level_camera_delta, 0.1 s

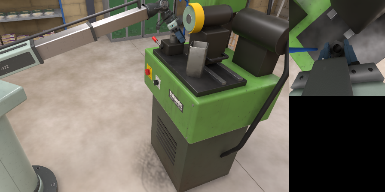R 226 463 1197, 59 80 -9, -15 0 -99, 36. Camera 1494, 1 59 81, 100 -1 0

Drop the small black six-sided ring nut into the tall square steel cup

R500495498500500500464
